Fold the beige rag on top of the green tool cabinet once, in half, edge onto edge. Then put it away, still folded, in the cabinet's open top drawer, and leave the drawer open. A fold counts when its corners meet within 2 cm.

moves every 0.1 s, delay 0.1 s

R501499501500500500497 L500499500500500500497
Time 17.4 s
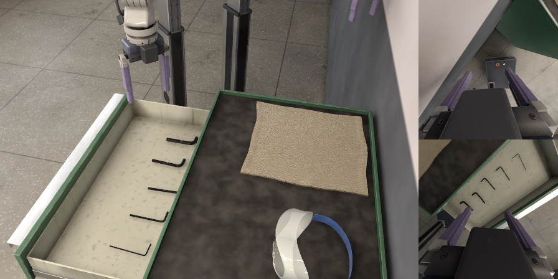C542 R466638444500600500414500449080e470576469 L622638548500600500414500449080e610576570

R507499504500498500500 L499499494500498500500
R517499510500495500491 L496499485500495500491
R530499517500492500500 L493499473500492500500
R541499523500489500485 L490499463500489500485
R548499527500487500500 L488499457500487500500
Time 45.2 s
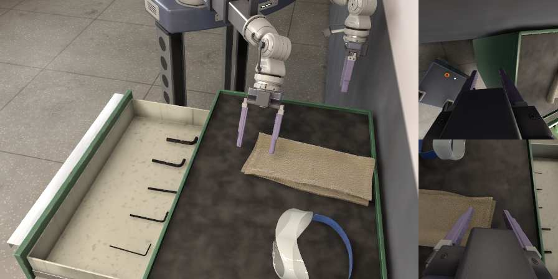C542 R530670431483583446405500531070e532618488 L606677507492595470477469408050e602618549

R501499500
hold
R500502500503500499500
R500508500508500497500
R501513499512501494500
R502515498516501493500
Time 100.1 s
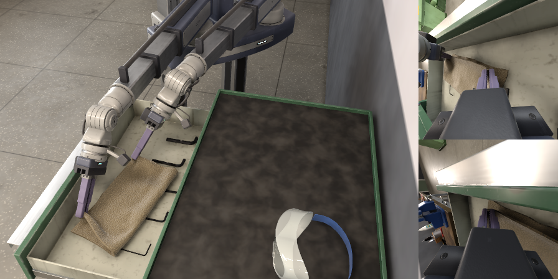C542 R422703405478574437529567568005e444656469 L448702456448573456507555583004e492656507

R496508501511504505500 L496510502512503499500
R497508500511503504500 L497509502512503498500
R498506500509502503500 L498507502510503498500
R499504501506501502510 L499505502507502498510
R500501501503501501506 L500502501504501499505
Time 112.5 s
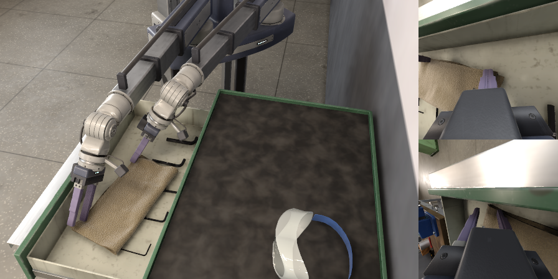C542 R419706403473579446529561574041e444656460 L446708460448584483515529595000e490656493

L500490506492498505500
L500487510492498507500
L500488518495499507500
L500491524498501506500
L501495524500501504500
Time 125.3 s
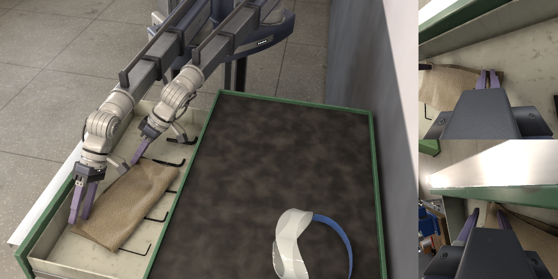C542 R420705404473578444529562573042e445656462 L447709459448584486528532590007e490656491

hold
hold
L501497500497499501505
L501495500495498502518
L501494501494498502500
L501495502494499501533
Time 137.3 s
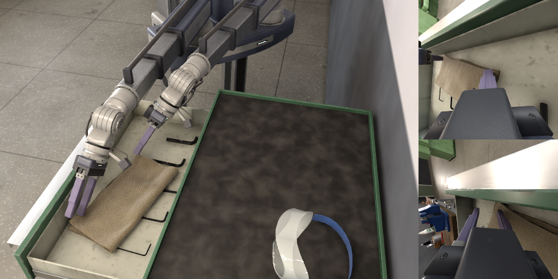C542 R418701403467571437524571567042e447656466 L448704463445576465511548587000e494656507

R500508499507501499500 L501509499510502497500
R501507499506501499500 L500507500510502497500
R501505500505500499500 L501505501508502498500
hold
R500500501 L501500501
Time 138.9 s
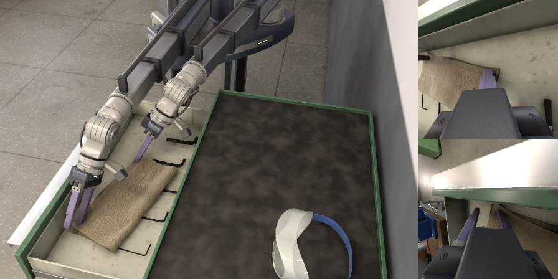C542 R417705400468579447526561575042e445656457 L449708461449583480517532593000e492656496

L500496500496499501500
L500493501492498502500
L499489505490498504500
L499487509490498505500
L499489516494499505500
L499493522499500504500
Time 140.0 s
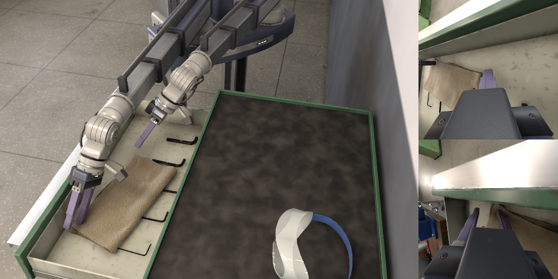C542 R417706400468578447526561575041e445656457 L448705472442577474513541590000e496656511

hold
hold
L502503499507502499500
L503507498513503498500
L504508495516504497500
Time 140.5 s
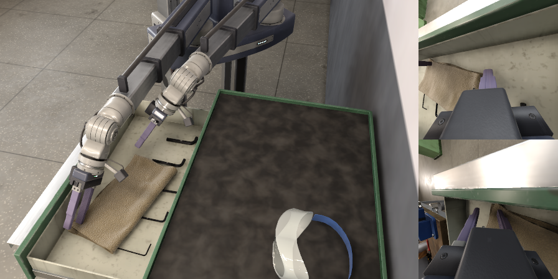C542 R417706400468578447526561575041e445656457 L448706472442579480515535593000e496656509

L504506495516505497500
L504504493516505497500
L502502493516505497500
L501501494514504497500
L501500495511504496500
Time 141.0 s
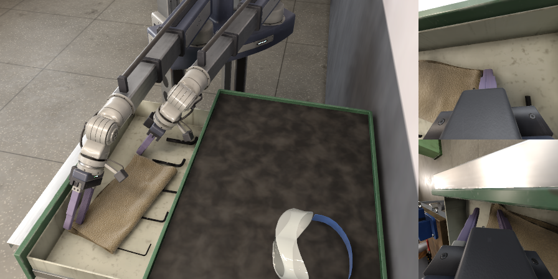C542 R417706400468578447526561575041e445656457 L449709469446584507524507597000e494656490

L501501497507502496500
L500502498503501496500
L500501500501501497500
L501501500500501498500
hold
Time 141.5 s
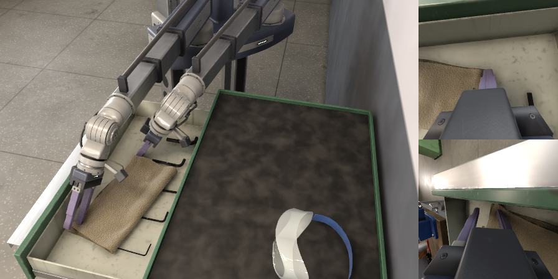C542 R417706400468578447526561575041e445656457 L449710468451586516527498596000e491656481

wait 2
R501498498
R502498496
R502497494
R501497494
hold
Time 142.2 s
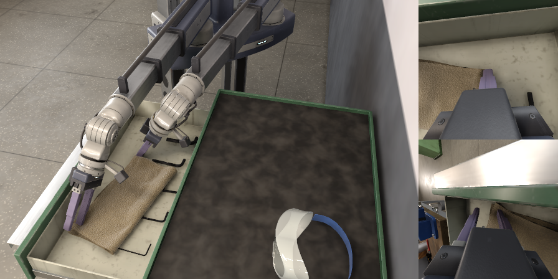C542 R418705399468578447526561575042e445656456 L449710468451586516527498596000e490656481

hold
R501498499
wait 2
R501495500498500501500 L500499501
R501492501495500501500 L499499502
R502488502492499501500
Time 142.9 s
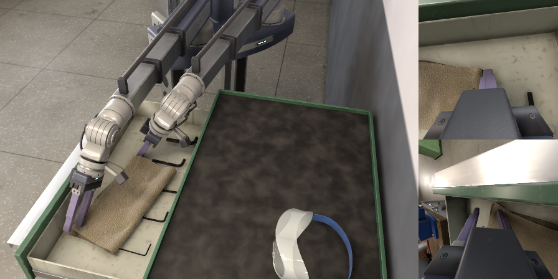C542 R418705398468578446525562574042e446656456 L449710468451586516527498596000e490656481

R503485505491499500500
R507484512490498499500 L500497502499499501500
R511485520490497498500 L500495503498499503500
R514489526492497498500 L500494507493498505500
R515493528 L500494510488496506500
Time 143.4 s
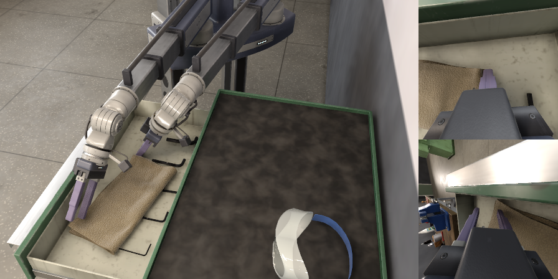C542 R420700402470569434524572565042e447656467 L449710468450585514526499597000e491656482

R513496525498499499500 L499494511484495505500
R510497520 L498493509483495504500
R506498514 L497492507483495503500
R504498508 L498492506485495502500
R502498504 L499494503490497501500
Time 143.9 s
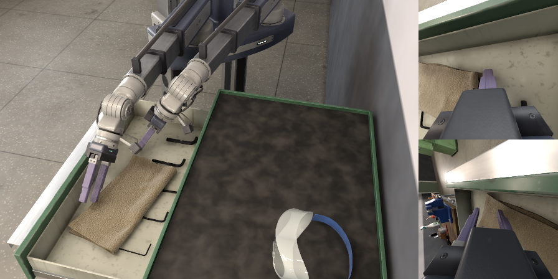C542 R426698413472567431524574562042e451656481 L448707472443581489518525595000e495656502

L500496501
hold
hold
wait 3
R501495501e500497499 L501495501e500497499
R501490501e500491499 L501490501e500491499
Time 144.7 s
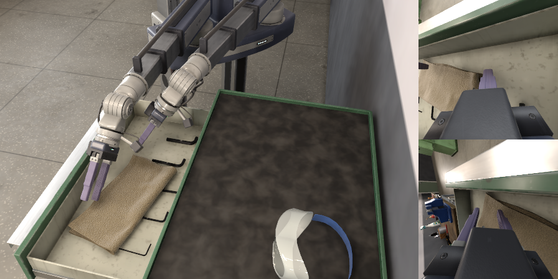C542 R426698414472567431524574562042e451656481 L448706473443580481515534593000e495656508

R501483500e500485499 L501483501e500485499
R501477500e500480500 L500477500e500480499
R501471500e501477501 L500472500e501477500
R501467501e501476503 L500467500e503476501
R501468501e501476503 L501468501e503476501
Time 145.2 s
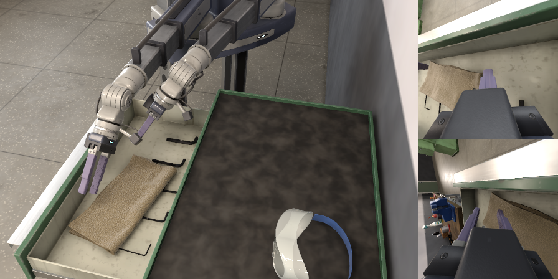C542 R426690414472567431524575562042e451648481 L448698473442579481515534593000e495648508

R500469501e501476501 L501469501e502476501
R500471500e500476500 L501471501e501476500
R500472500e500476499 L501471500501500498500e500476499
R501471501e500476500 L501471500e500476500
R501471501e501476500 L501471501e500476500
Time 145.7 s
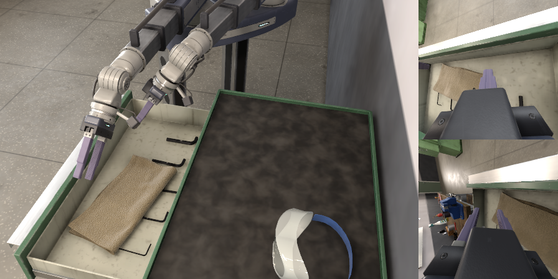C542 R426677414472565430524576561042e451636482 L448685473441578480515534593000e496636508

R501471501e501476500 L501471501e500476501
R501471500e500476500 L501471501e500476500
R501471500e500476500 L500471500e500476500
R501471501e500476500 L500470500e500476500
R501471501e500476500 L501471501e500476500
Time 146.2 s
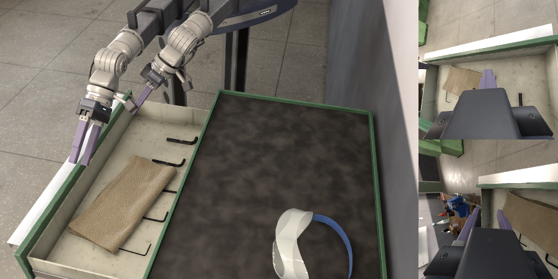C542 R426664414472565430524576561042e452623482 L448673473441578481515534593000e496623508

R501473501e500476499 L501473501e499476500
R501477500e499476497 L501477501e497476499
R501484500e499483497 L500483500e497483498
R500491500
hold
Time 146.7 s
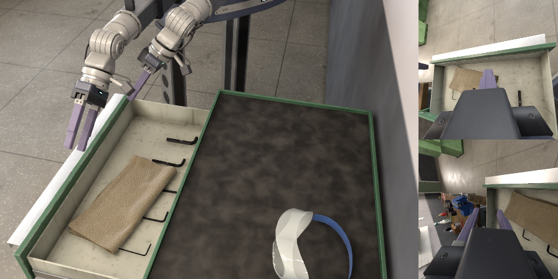C542 R426653414472567431524574562042e451611481 L448661473442580481516533593000e495611508

L501499501
hold
hold
hold
R498498505500500500512 L502498504500500500524
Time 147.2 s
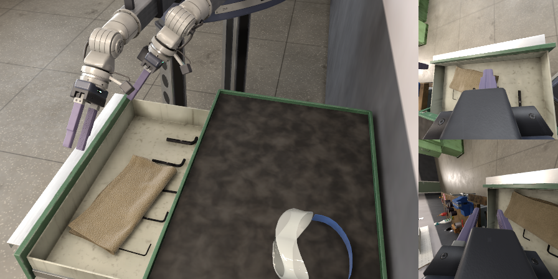C542 R426653414472567431524575562042e451611481 L448661473442579481515533593000e495611508

R496498510500500500523 L503498508500500500540
R494498513 L503498511500500500540
R494497513500500500535 L503498511500500500540
R493498513 L503498510500500500540
R493498513500501500527 L503498510500500500540
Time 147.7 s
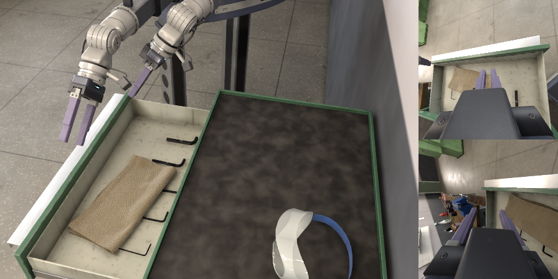C542 R423653419472567431524575562058e449611485 L449661477442579481515534593015e496611511

R494498513 L503498510500500500540
R494498512 L503499510500500500540
R493498512 L503499510500500500540
R494498512 L503499509500500500533
R497498508 L503498506
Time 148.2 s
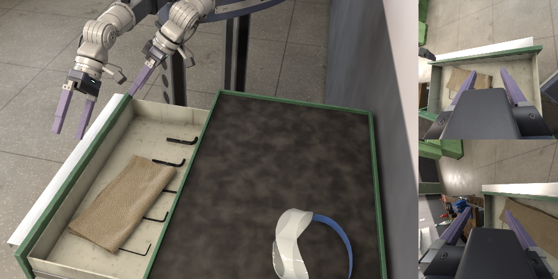C542 R419653425472566431525575562080e447611491 L450661482442579481515534593060e497611516

hold
hold
L501499500
hold
R501498501
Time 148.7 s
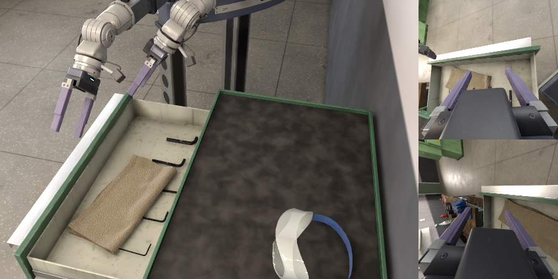C542 R419653426472566431525575562080e446611493 L450661483442579481515534593080e498611517

hold
hold
hold
hold
hold
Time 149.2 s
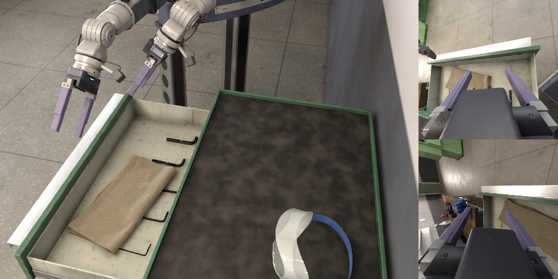C542 R419653426472567431525575562080e446611493 L450661483442579481515534593080e498611517

done
